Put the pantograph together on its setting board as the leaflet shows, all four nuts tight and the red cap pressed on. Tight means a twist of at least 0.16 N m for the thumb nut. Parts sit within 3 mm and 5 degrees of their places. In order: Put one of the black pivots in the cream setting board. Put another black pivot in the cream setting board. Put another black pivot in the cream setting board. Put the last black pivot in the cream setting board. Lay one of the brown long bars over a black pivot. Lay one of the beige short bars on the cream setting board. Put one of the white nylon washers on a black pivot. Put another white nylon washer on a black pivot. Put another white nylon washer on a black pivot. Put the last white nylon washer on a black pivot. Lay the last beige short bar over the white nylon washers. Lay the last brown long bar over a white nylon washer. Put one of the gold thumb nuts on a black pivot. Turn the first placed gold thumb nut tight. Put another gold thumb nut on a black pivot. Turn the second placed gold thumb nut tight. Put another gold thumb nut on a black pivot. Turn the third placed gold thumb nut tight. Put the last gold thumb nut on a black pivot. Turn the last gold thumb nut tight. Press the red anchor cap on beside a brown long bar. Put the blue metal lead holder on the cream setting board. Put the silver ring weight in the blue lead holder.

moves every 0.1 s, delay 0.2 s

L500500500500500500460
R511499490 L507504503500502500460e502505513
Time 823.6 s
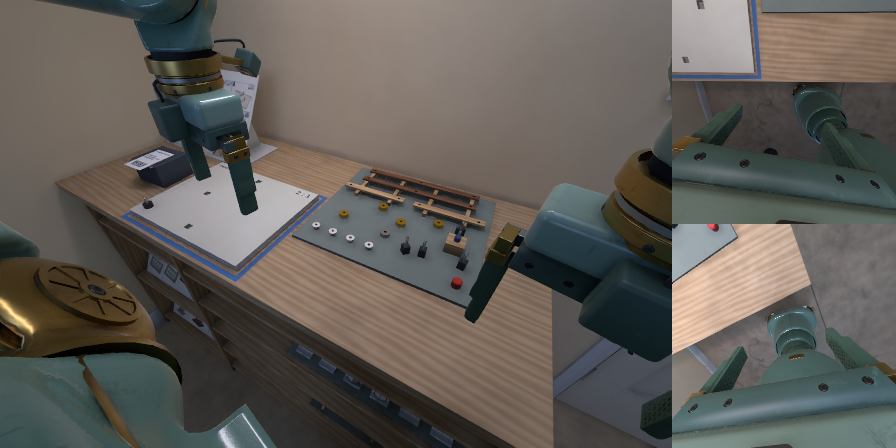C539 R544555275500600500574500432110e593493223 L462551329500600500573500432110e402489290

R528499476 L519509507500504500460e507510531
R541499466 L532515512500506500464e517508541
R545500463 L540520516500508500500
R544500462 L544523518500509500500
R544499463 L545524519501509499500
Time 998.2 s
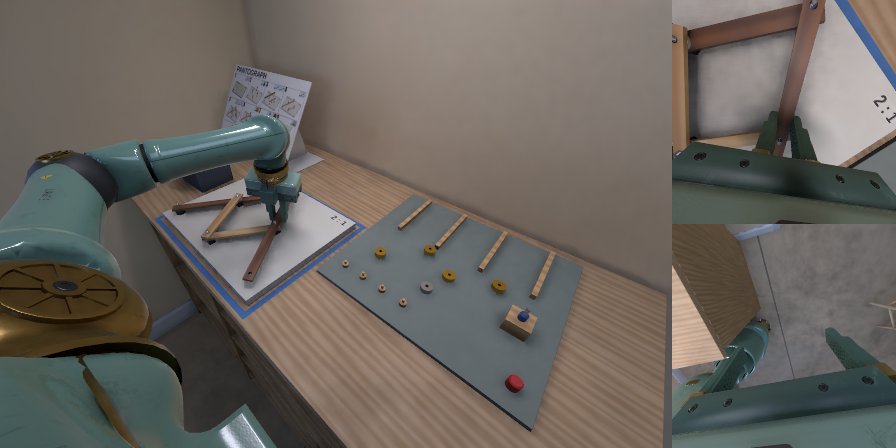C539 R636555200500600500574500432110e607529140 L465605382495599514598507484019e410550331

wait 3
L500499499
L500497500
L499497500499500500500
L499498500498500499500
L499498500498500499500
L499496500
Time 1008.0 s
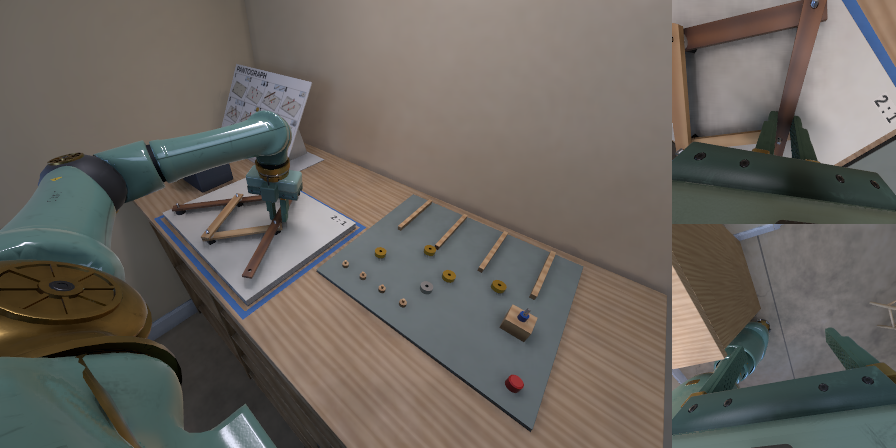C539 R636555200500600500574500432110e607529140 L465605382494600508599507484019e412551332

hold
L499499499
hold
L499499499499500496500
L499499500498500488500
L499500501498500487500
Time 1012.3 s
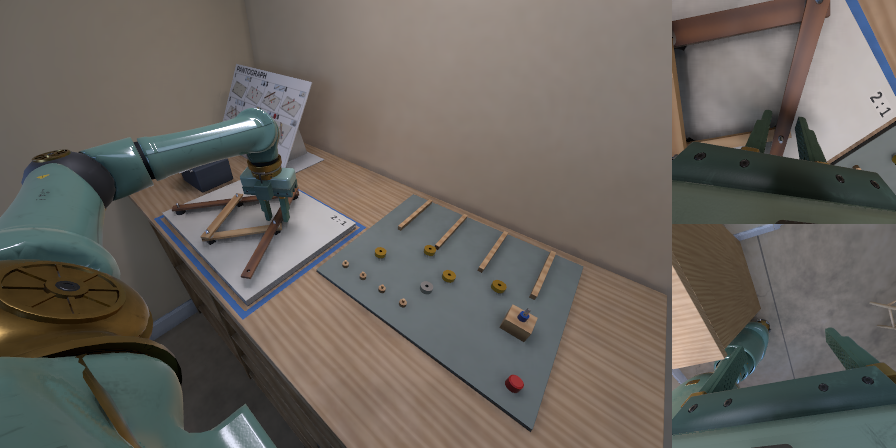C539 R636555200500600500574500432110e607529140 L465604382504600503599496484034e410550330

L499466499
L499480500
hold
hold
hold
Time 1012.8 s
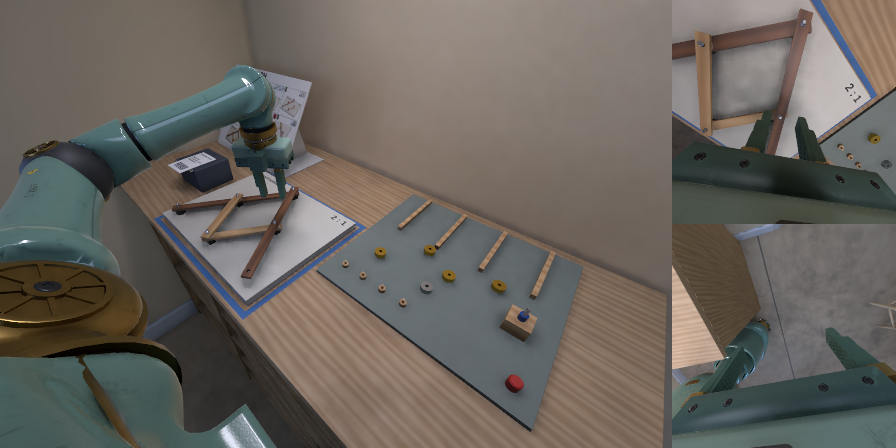C539 R636555200500600500574500432110e607529140 L464587382504600503599496484034e410547331

hold
hold
L501500500
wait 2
L502500499500500500508
L513500495500503500500
L525501490500506500500
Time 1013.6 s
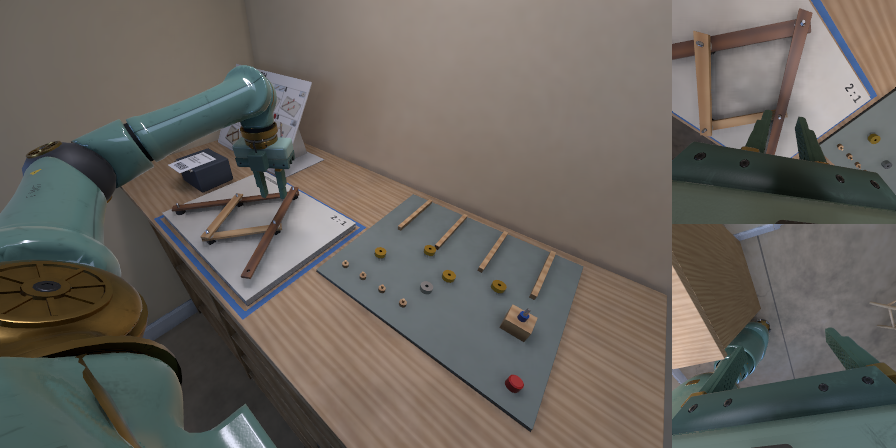C539 R636555200500600500574500432110e607529140 L465588382504600503599496484034e411547331

L536503485500509501500
L544504482500511501500
L547503482500512501500
L546502482500512501500
L546502481500512501500
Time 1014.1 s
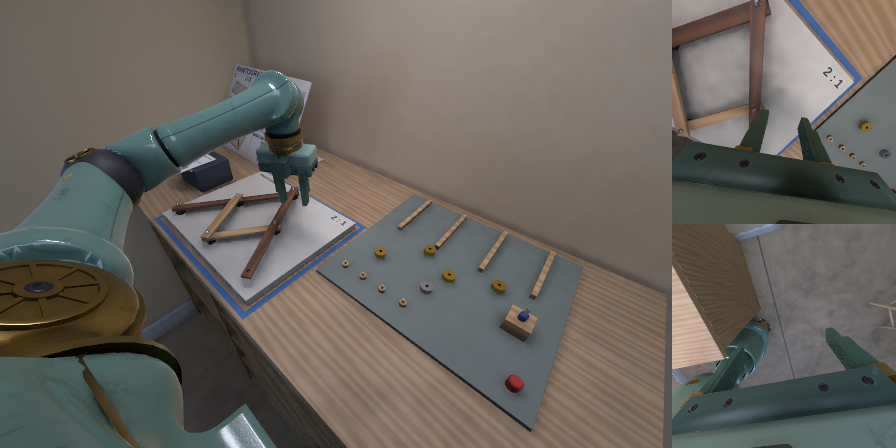C539 R636555200500600500574500432110e607529140 L479589376504600502596497472042e419552336

L546503481500512501500
L546504482500513501500
L546504482500512501500
L546504482500512500500e542509504
L544506483500512500500e541511501
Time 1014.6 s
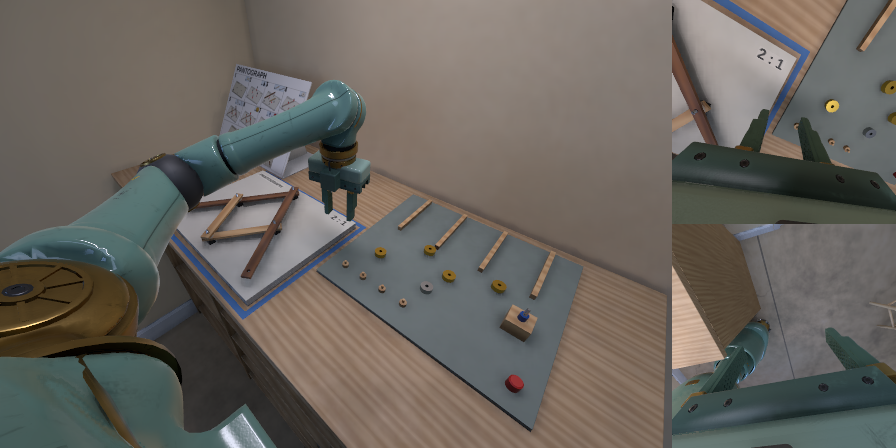C539 R636555200500600500574500432110e607529140 L504591367501600502587500451042e438556342

L534511486500510500500e532512499
L522514491500507500500e521512497
L510510495
L502503498500501500500
hold
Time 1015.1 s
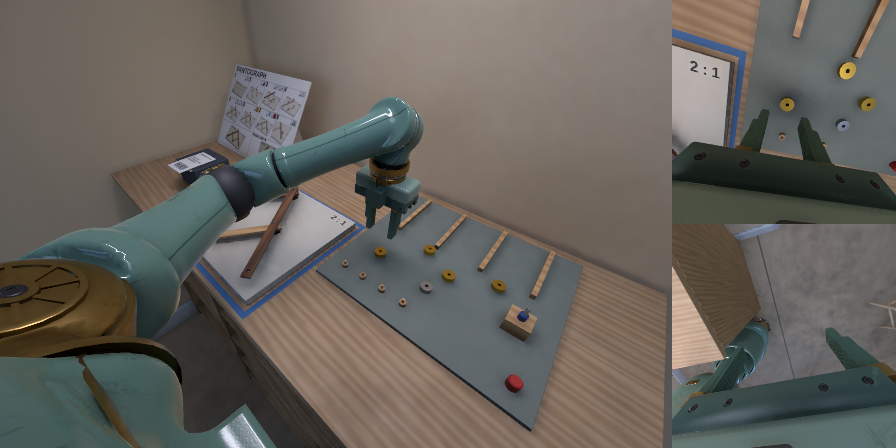C539 R636555200500600500574500432110e607529140 L524596359500600501576500435042e456562343

hold
L500499500
hold
L500505500
L500517501
L500526501499500500500
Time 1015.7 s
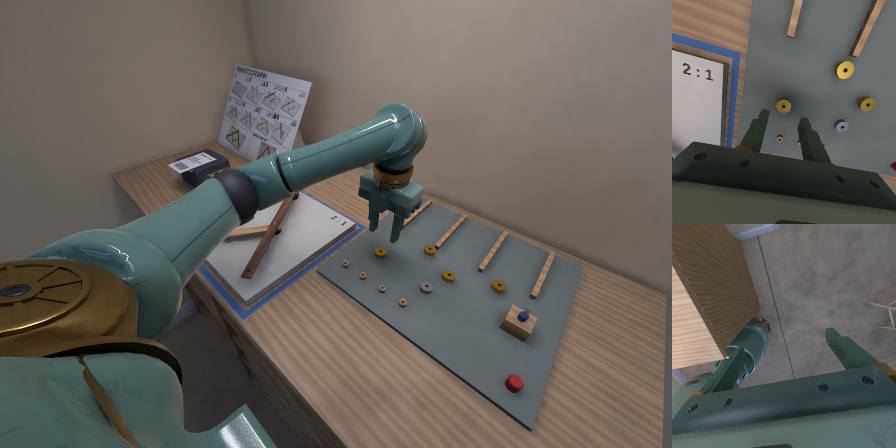C539 R636555200500600500574500432110e607529140 L525597359500600501575501434042e458562343

L499528500
L499525500
L499518500
L499510499
L500504499
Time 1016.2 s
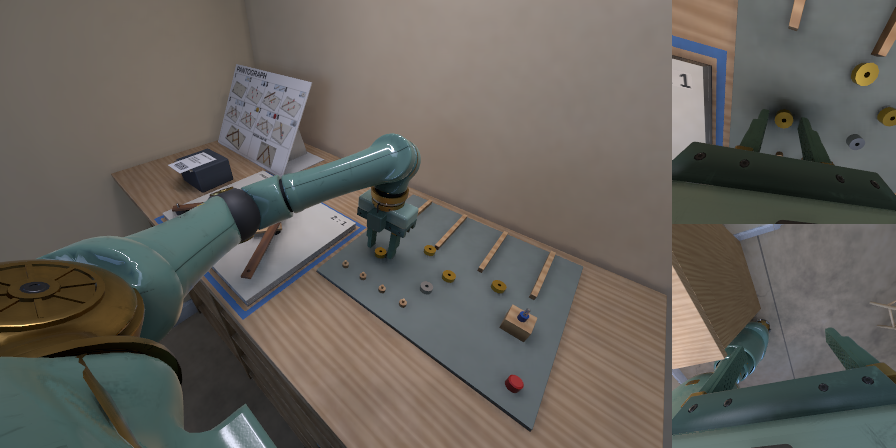C539 R636555200500600500574500432110e607529140 L525610359500600500576500434042e457570340

hold
hold
L499499500500500500460
L499499500500500500460
L500499500500500500473
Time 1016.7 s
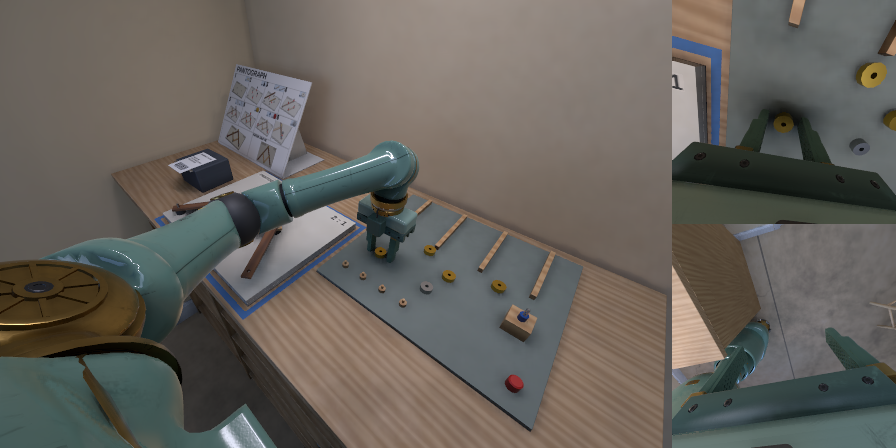C539 R636555200500600500574500432110e607529140 L525612359500600500575500434041e457572339

L500500500
hold
hold
L499485500e501494503
L498469500e500484507
L493457503e496473510
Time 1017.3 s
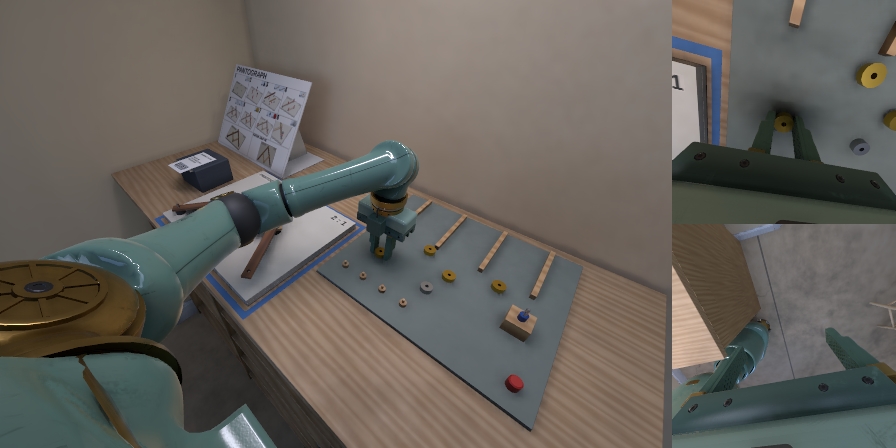C539 R636555200500600500574500432110e607529140 L525611359500600500575500434024e457571339

L485455508499499500500e489469509
L472465515e478476506
L460481521e469486502
L453492524500499500500e464494498
L452497525e463497495
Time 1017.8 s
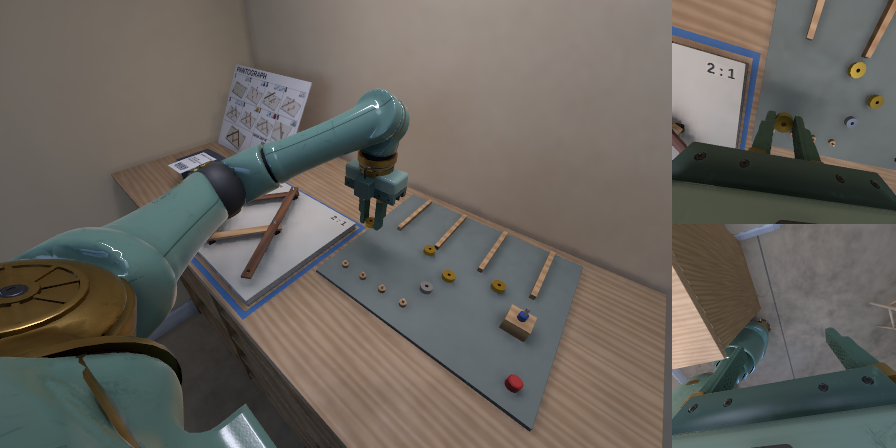C539 R636555200500600500574500432110e607529140 L516592364501600500576499435024e452560343

L452500524e466498494
L452501525500499501500e469498493
L452500525e472497493
L452499524
L452499524500499500500
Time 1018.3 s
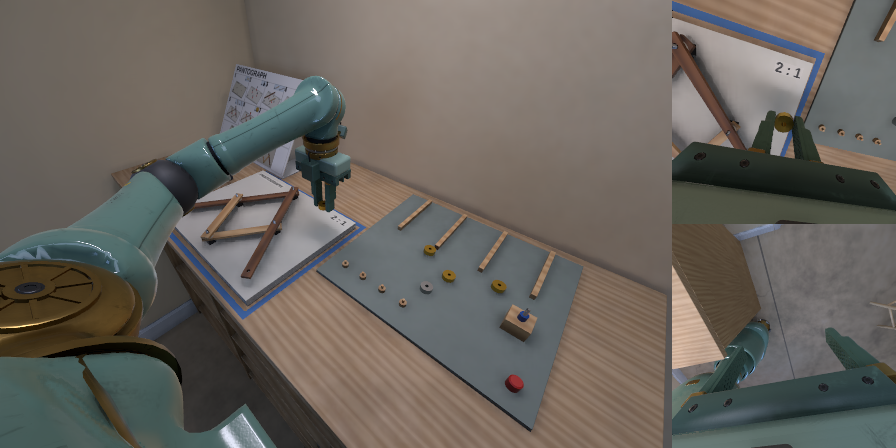C539 R636555200500600500574500432110e607529140 L491591377501600499577499436024e433558341

L453499524
L453500525
L453500524501499501500
L452499524
L453499524501499500500
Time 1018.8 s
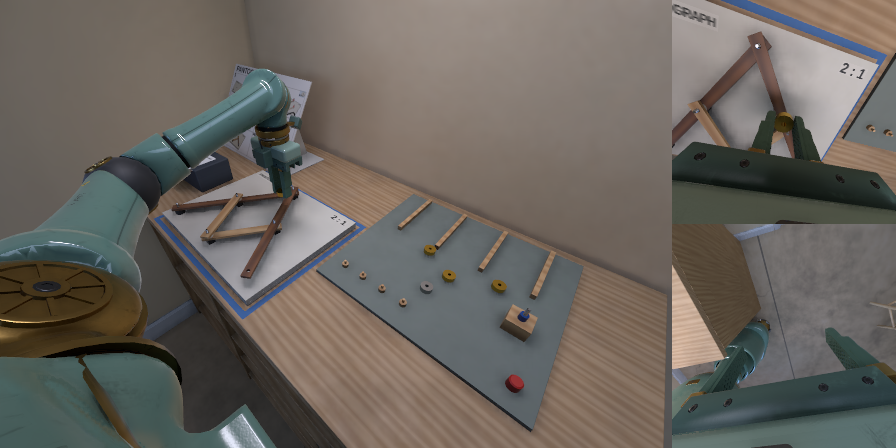C539 R636555200500600500574500432110e607529140 L465591390501600499578499437024e421555337

L453499525e500501500
L454500524500499501500
L462502519
L473503514501499501500
L486502508
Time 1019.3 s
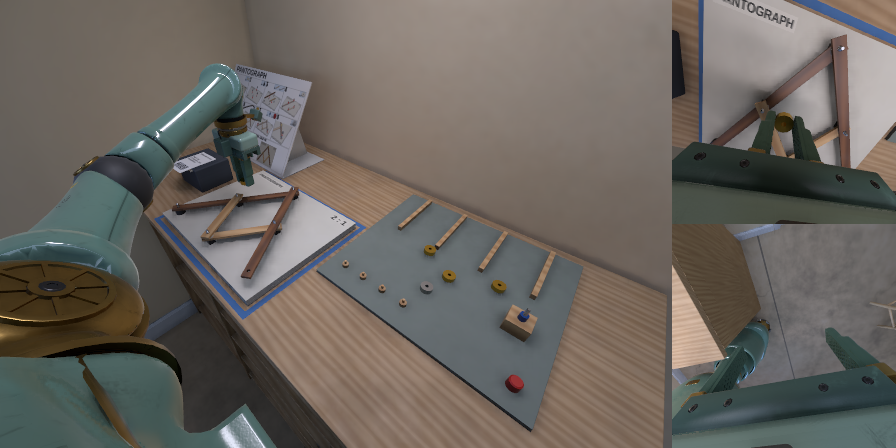C539 R636555200500600500574500432110e607529140 L440591403501600498579498438024e419554336

hold
hold
hold
hold
hold
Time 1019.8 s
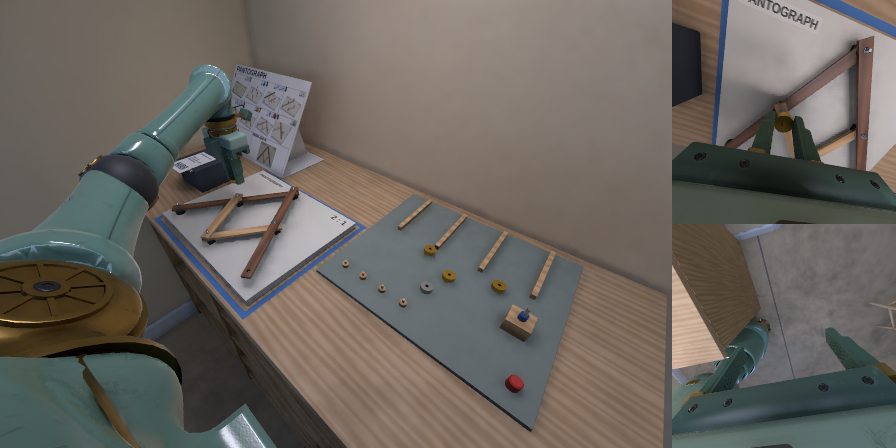C539 R636555200500600500574500432110e607529140 L435592405500600500579499439024e421554337

L497507497
L495515495
L495516496
L497512498
L499507499
hold
